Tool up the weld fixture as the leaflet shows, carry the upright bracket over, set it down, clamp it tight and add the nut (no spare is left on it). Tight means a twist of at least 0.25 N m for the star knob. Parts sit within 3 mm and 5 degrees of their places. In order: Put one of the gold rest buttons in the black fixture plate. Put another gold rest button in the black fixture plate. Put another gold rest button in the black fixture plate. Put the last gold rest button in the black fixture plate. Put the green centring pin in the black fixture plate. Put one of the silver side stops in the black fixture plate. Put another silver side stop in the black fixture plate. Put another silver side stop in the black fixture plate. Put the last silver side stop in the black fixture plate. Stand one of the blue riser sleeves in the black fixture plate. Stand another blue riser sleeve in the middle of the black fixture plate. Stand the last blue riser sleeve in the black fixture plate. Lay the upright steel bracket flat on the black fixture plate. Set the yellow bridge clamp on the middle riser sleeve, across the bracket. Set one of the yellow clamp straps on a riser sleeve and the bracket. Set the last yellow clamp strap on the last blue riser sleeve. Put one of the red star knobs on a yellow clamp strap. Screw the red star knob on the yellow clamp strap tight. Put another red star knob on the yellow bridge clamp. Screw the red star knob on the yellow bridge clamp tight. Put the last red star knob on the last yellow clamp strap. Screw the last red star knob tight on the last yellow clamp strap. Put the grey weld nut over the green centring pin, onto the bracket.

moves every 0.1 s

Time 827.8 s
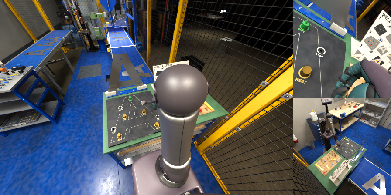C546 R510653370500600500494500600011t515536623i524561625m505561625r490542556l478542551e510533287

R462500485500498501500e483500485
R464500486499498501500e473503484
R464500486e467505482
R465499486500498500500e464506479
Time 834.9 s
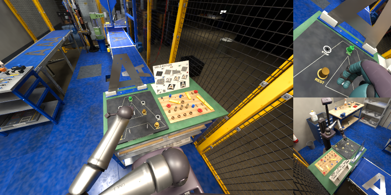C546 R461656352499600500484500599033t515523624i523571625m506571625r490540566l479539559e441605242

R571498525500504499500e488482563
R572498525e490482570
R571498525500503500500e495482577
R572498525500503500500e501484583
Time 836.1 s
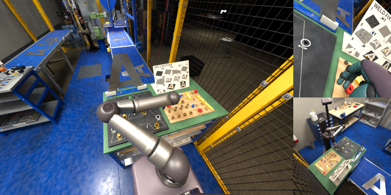C546 R530654376500600500494500600033t515523624i523571625m506571625r490540566l479539559e454590318

R571498524500503500500e555499561
R570501524501503500500e556500554
R564512521501503500500e553507547
R554524518501503500500e546514539
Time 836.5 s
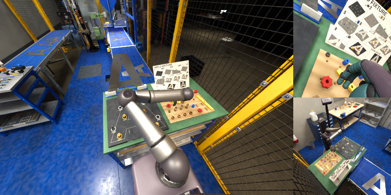C546 R552655384500600500498500600033t515523624i523571625m506571625r490540566l479539559e472590337

R536532511e532519528
R520533506
R508524502
R503513500
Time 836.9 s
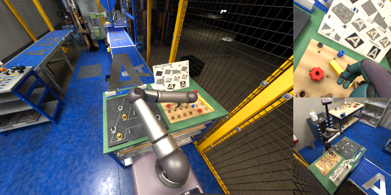C546 R561665387499600500499500600033t515523624i523571625m506571625r490540566l479539559e481596344

hold
R500501499
hold
hold
hold
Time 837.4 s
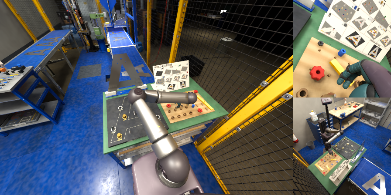C546 R561666388500600500499500600033t515523624i523571625m506571625r490540566l479539559e481596344

hold
R500499498
hold
hold
R500500499
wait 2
R501511498
R501523498
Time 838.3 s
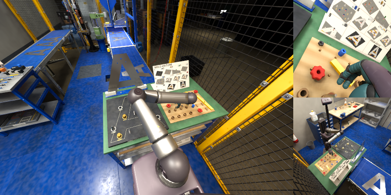C546 R561667387500600500499500600033t515523624i523571625m506571625r490540566l479539559e481597344

R501531497e502518506
R501530498
R501521498
hold
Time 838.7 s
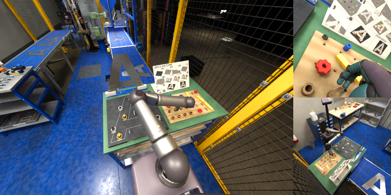C546 R561677387500600500499500600033t515523624i523571625m506571625r490540566l479539559e482602346

R501504499
Rt500505500i500496500m500495500
Rt500511500i500490500m500489500
Ri500490500m500489500
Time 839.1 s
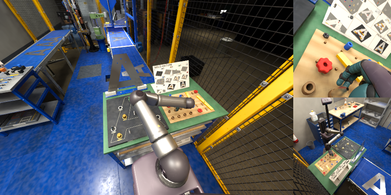C546 R561678387500600500499500600024t515527624i524566625m506566625r490540566l479539559e482603346

Rt500510500i500490500
Rt500499500i500498500m501500500
Rt501508497i499496498m500496498r500500499
Rt503519492i498491496m500490495r500500497l500500497
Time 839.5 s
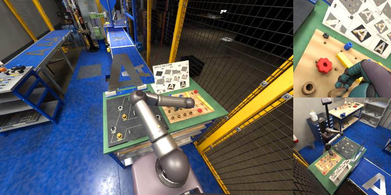C546 R561678387500600500499500600015t515532624i524561626m506561625r490540566l479539559e482603346

Rt503521492
Rt502517494r500500497
Rt502518494i498489497m499489496r500500497l501501498
Rt502519493i498489496l501501498
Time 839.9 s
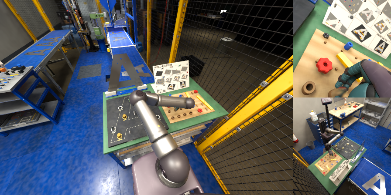C546 R561678387500600500499500600012t515534623i524561625m506560625r490540562l479540556e482603346

Rt502520493m499489495r500500497l501501498
Rt502520492i498489496l500500498
Rt503521492m500489495r500501497l500500498
Rt503522492i498488496l500500498
R500493499t503522491r500501498l500501498
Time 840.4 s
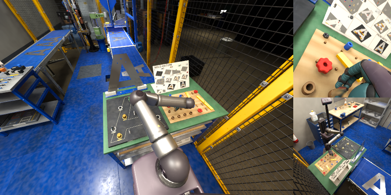C546 R561678387500600500499500600011t515534623i524561625m506560625r490541558l479541552e482603346

R500483499t503523491m499488494r500501498
R500471499i497487495l500501499e498485495
R500459499t503524490m499487494r500502499e497481493
R495451499499499500500t503525489i498486494e491475488
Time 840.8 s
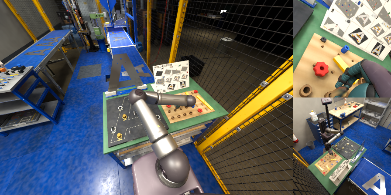C546 R561670387500600500499500600011t515534623i523561625m506559625r490542556l478542551e481598345

R485444500500497500500t503526488i498485494m500487493e487473483
R468451501500493500500t503526489
R451467501500489500500
R437484502500486500500e461491467
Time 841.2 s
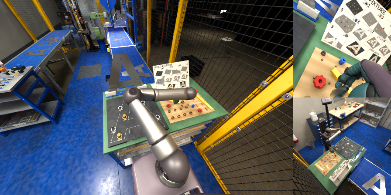C546 R552655387500600500493500600011t515534623i524561625m507560625r490543556l478542551e474590338

R430494502500484500500e459497464
R428498502500484500500e459500462
R427499502500483500500e463500461
R427499502500483500500e466500461
